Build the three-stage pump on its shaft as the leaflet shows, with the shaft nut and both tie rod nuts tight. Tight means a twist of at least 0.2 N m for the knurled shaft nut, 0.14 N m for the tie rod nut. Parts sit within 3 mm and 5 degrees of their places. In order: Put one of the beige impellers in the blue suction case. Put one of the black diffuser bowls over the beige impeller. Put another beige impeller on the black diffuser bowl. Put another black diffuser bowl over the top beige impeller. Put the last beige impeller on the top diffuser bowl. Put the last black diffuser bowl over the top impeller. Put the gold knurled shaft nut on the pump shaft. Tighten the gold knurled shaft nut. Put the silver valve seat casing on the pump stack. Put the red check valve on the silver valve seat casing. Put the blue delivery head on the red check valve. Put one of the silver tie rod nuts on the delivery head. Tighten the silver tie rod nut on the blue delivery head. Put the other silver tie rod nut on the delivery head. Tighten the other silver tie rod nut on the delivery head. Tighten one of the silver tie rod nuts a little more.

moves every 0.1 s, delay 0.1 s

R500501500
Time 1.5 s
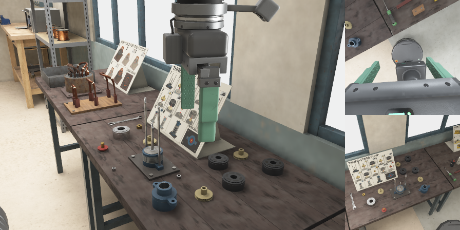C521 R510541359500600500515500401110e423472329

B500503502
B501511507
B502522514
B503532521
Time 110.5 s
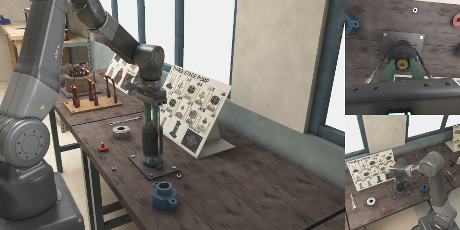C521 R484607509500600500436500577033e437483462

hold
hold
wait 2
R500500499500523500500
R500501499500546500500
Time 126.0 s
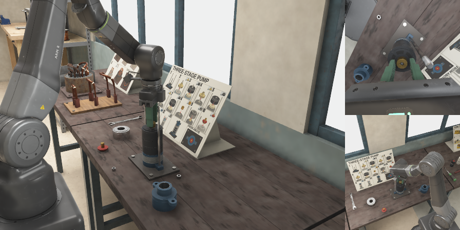C521 R484607509500600500509500600033e437484462

R500500499500447500500
R500500499500450500500
R500501499500469500500
hold
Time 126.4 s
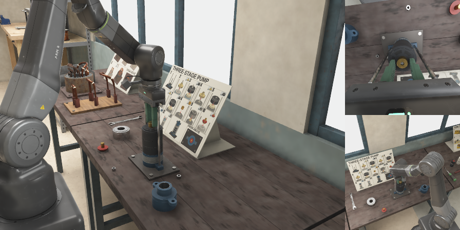C521 R484607509500600499439501579033e437484462

hold
R500500498501500500467
hold
hold
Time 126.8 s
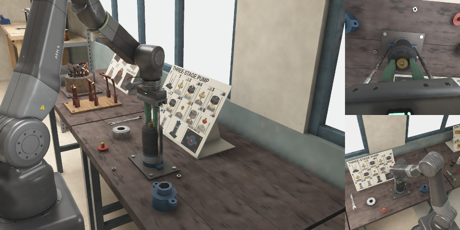C521 R484608509500600500436500577033e437483462

hold
hold
hold
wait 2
R500500499500523500500
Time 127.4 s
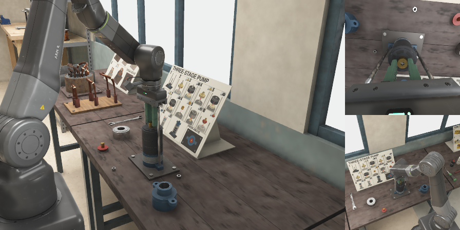C521 R484608509500600500436500577024e437483462

R500500499500546500500
R500500499500553500500
R500501499500553500500
R499501499500553500500
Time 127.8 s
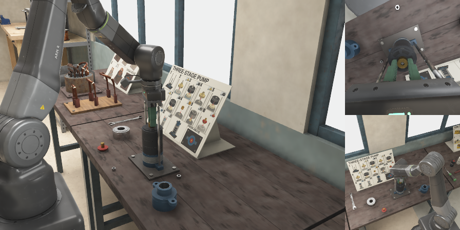C521 R484608509500600500496500600024e437484462

R499501499500553500500
R499501499500553500500
R500501499500554500500
R500501499500554500500
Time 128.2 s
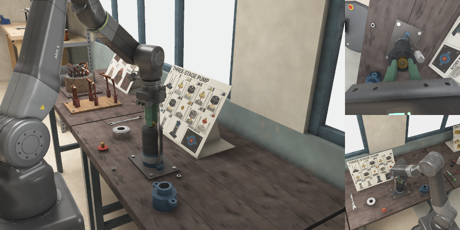C521 R484608509500600500570500571024e437484462

R500501500501553500500
R500501500501553500500
R500501500501553500500
R500501500501553500500
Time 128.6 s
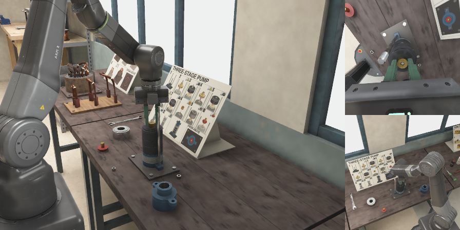C521 R484608509500600500600500497024e437484462

R500501500501554500500
R501501500501554500500
R501501500500553500500
R501501500500553500500
